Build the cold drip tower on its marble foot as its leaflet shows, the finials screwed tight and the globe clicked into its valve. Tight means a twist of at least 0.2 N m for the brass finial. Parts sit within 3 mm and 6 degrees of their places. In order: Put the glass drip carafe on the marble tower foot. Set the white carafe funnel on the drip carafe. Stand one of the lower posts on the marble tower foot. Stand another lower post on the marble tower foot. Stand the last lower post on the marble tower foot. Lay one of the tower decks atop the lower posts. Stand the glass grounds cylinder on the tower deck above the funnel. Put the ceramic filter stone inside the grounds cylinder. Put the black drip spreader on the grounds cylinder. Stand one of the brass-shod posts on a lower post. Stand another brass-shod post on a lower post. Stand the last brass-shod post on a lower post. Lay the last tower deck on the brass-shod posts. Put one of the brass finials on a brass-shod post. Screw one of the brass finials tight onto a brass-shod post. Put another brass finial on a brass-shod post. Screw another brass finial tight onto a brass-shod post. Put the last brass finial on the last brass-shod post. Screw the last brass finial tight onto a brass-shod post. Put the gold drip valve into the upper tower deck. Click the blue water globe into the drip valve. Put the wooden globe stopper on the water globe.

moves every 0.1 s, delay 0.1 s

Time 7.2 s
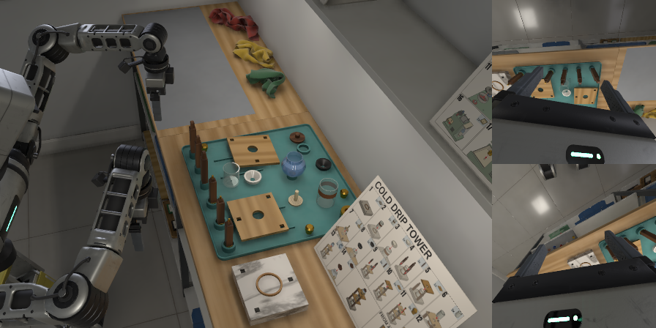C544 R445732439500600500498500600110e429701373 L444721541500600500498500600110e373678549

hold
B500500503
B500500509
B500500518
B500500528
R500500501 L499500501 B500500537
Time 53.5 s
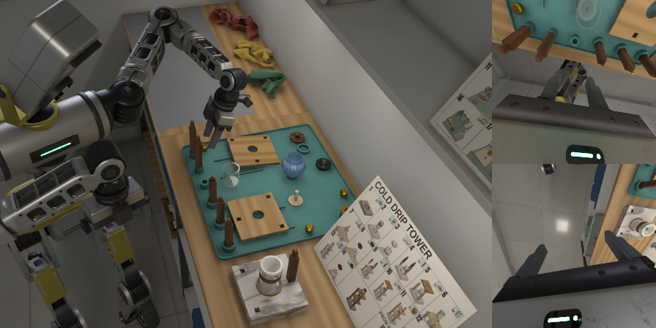C544 R439711417500600500578500563110e377681389 L473749543467594489531499405046e435682591

L478510532
L487514520500500502500
L495510510
hold
L500500500
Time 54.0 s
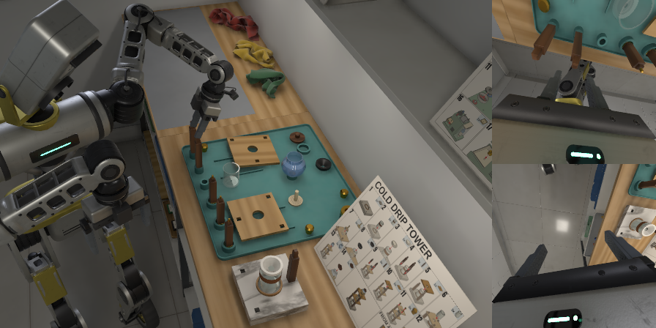C544 R439711417500600500578500563110e377681389 L467754553464593488531500405046e425683592

hold
L500502500
L501509501
L502518501501501500500
L501526501
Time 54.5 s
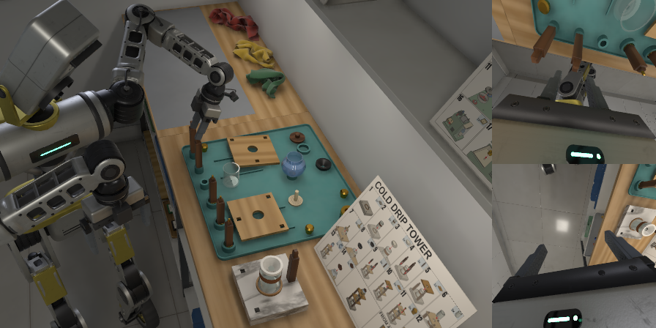C544 R439711417500600500578500563110e377681389 L467759553464593490530501405046e427683592

L501530500
L500527500
L500522501
L500516500
L500511500
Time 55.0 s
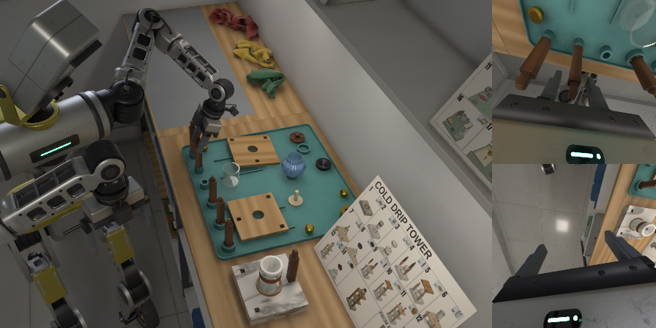C544 R439711417500600500578500563110e377681389 L467771553464593490530501405046e432687593

L500506500
hold
hold
L500500500500500500460
L500500500500500500460
L500500500500500500466
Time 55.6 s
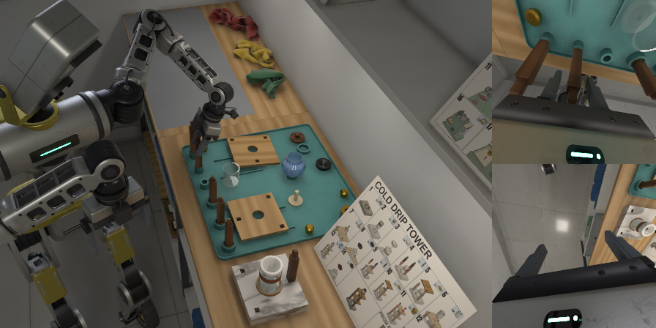C544 R439711417500600500578500563110e377681389 L467772553464593490530501405020e433687593

hold
L500498500
L500492500
L500485500e493499500
L500480500
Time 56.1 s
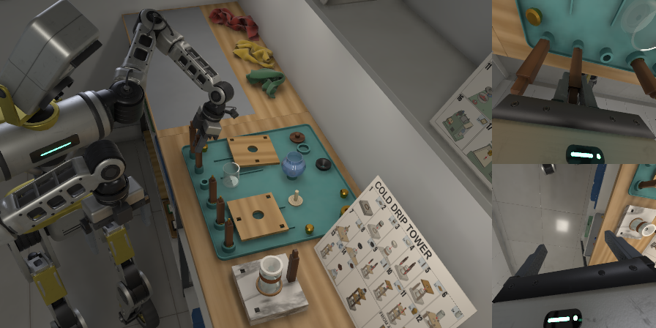C544 R439711417500600500578500563110e377681389 L467769553464593490530501405019e431686593

L500478500
L500475500
L500475500
L499484500
hold
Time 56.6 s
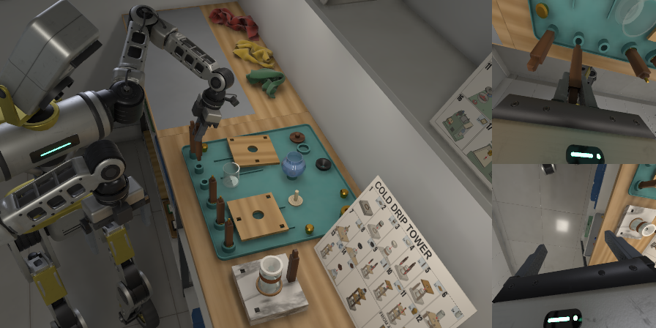C544 R439711417500600500578500563110e377681389 L467757553465593490530501405019e427683592

hold
hold
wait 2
L501500500
hold
hold
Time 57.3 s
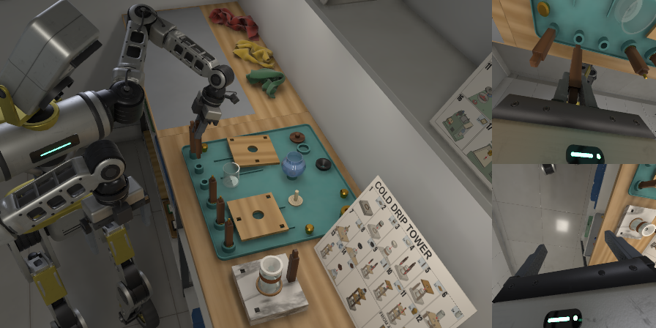C544 R439711417500600500578500563110e377681389 L467757553464593490530501405019e427683592

hold
L500488499
L501475495
L503465483
L505464470
L507475457
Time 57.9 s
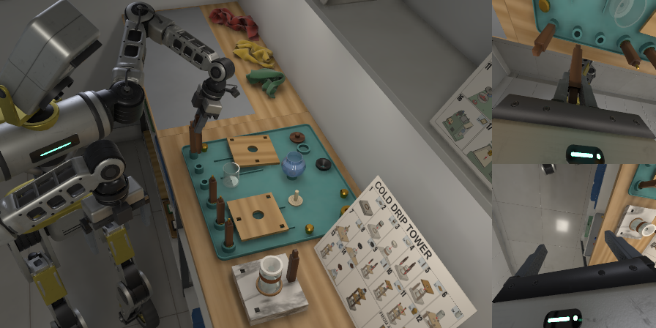C544 R439711417500600500578500563110e377681389 L468746548465593490530501405019e429680591

L508488448
L510498445
L510503444499499500500
L510505443
L510506443
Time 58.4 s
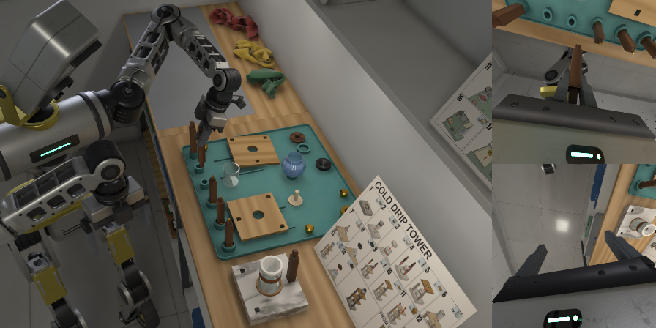C544 R439711417500600500578500563110e377681389 L473741521465593490530501405019e457682585

L512506444
L513506445
L515506445
L517506445
L518506446
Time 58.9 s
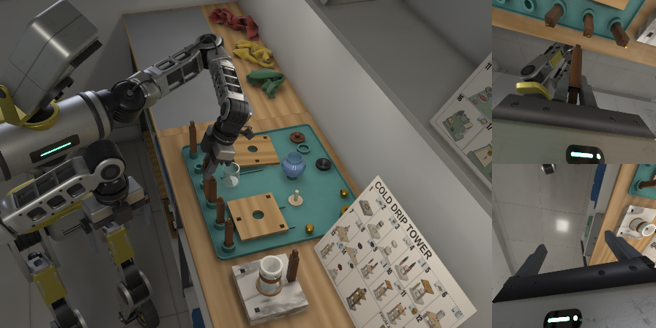C544 R439711417500600500578500563110e377681389 L480745491464593490530501405019e486700564

L520505447e530534448
L522505448e523526448
L523505449
L524506450
L526506450499500499500
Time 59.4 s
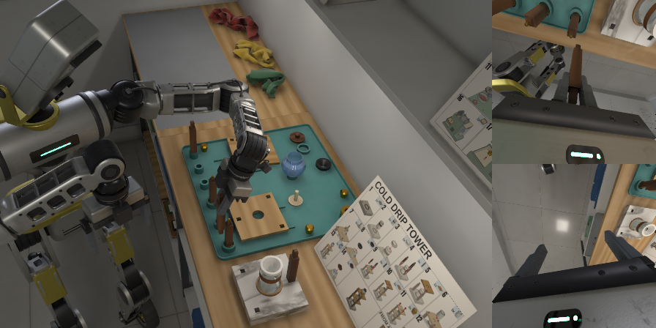C544 R439711417500600500578500563110e377681389 L492748460464593490530501405019e498714534

L528506451
L529506451
L529507451
L528509453
L525515458
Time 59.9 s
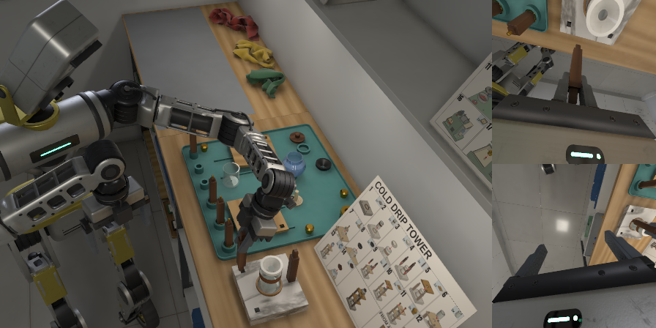C544 R439711417500600500578500563110e377681389 L505751435464593489530501405019e497715503

L522520464499499499500
L517524475
L510526487
L505520495
L503509499
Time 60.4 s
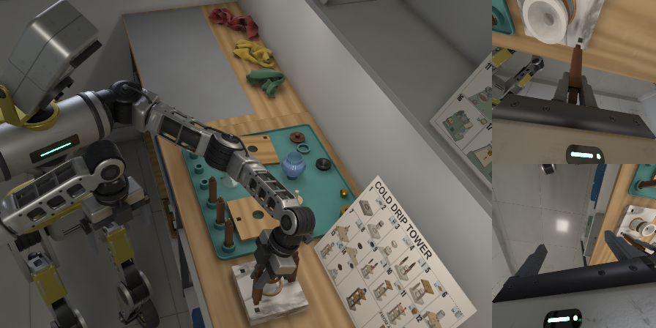C544 R439711417500600500578500563110e377681389 L513763421464593488531500405019e490715486

L502502501500500499500
L501500501
hold
L501501500
L501504500
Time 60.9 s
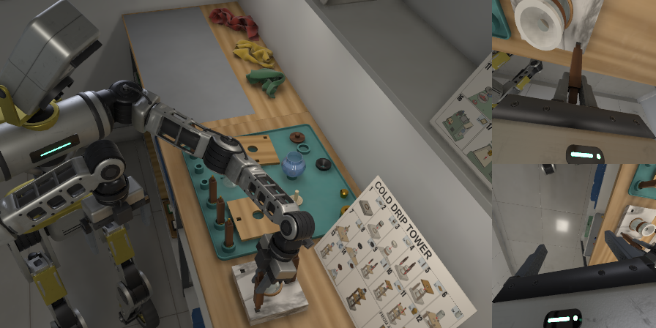C544 R439711417500600500578500563110e377681389 L513763421465593488531500405019e490715486

L501505499
L500505499
L500505500
L500505500
L500505500
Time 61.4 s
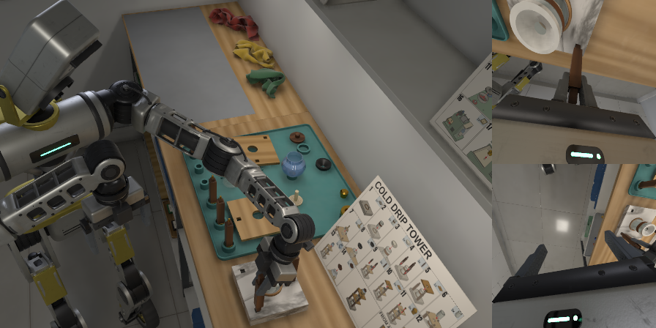C544 R439711417500600500578500563110e377681389 L514766421465593488531500405019e490716485

L500505500
L501506500
L501505500
L501505500
L501505500
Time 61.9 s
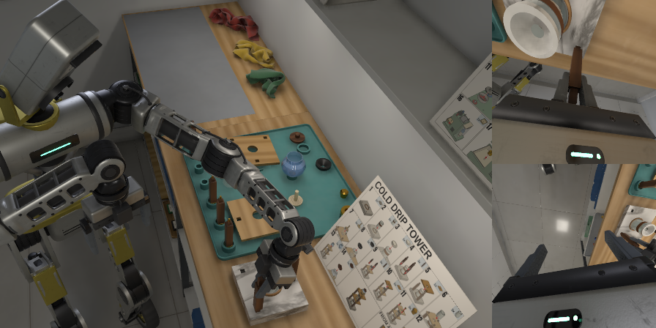C544 R439711417500600500578500563110e377681389 L513769421464593488531500405019e489717485

L501505500
L501505500
L501505500
L501505500
L501505500
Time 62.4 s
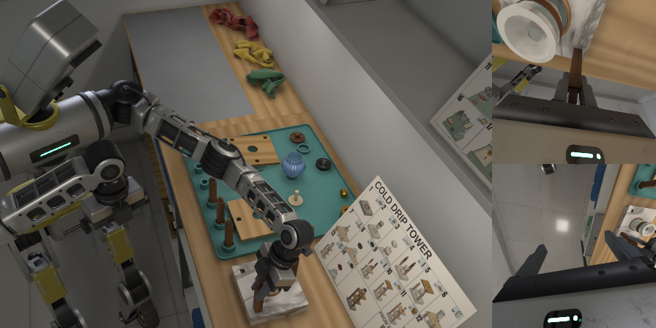C544 R439711417500600500578500563110e377681389 L513771421464593488531500405019e489718484

hold
hold
L501502500500501499517
hold
L500501500500500500500
